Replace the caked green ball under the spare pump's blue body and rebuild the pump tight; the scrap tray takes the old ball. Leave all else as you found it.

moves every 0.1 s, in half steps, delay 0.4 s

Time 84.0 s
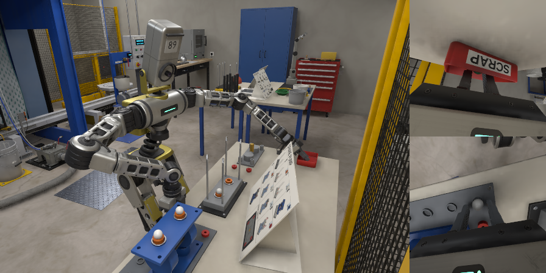C523 R469675446500600500546500589040e408589424 L644674570573567486519500598023e549600607

hold
L501498503
hold
L500500500
hold
R500500500500500500479 L500500500500500500515
L500500500500500500513
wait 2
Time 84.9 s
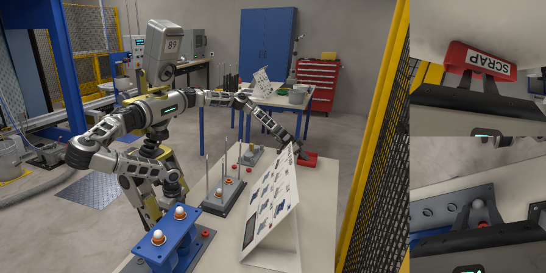C523 R469675446500600500546500589040e408589424 L644674570573567486519500598023e549600607

R500498500 L500498500
R500490500500500500494 L497492501
R501480503 L497480501
R502470511e502482501 L493458503
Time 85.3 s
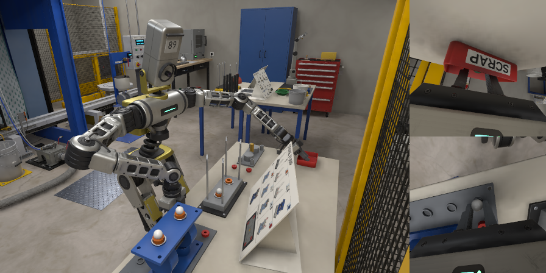C523 R469675446500600500546500589024e408589424 L644674570573567486519500598036e549600607

R507460522e507478500 L488438504
R512438539 L482428509
R519422554 L472434513
R526424565 L453454517501502503500
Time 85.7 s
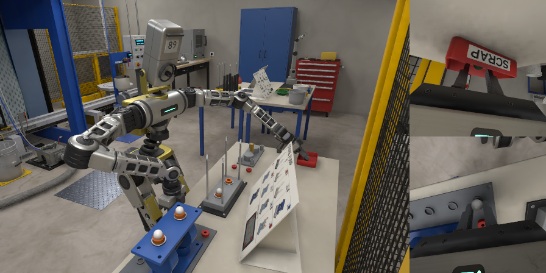C523 R469672446500600500546500589023e407589424 L643671570573567486519500598036e549599609

R531438576 L430478518501502506500
R537462585 L416494518501504513500
R542482593e604474514 L411500515503506521500
R548496597501498498500e613480522 L411504515507510529500
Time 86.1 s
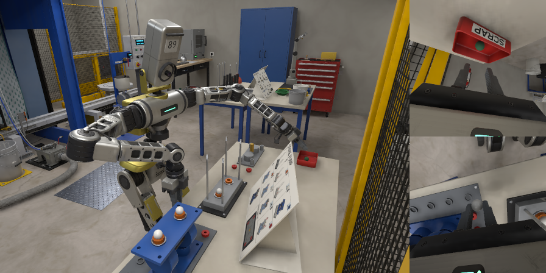C523 R473658455501600500546500589023e410583424 L638657572573567486519500598036e547590618

R552498595499494494500e614484535 L411504518510512535500
R557500584496486485500 L407502520511514541500
R561500567491478477500 L403500520513514542500
R565506550491470467500 L405500516514514540500
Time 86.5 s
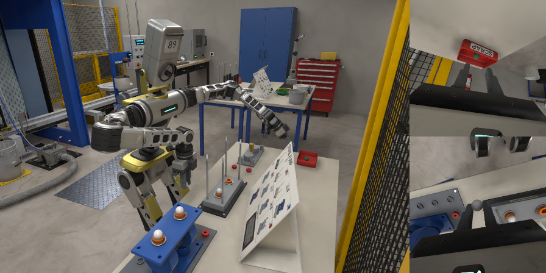C523 R482651477500600499545501589023e434576427 L618655577562577485524500597036e538587634

R568510535491464460500 L408502516514514540500
R569512529491462456500 L410502517516514542500
R571510530492460454500 L410500519515514539500
R570512532495460453500 L413498519514512533500
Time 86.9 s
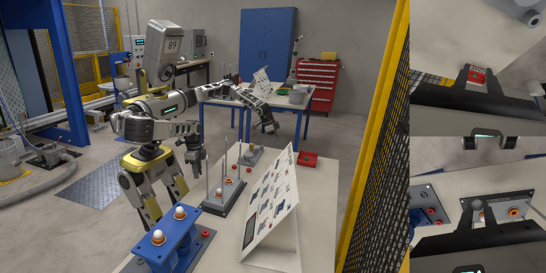C523 R493651491512599495534500594023e449575434 L600655580540591487532500595036e533587640

R567512530499464458500 L415498516513508528500
R567512530501472467500e516528506 L432500512509506518500
R566510527502480475500e519524511 L453502509507504512500
R554510519500488486500 L474504507
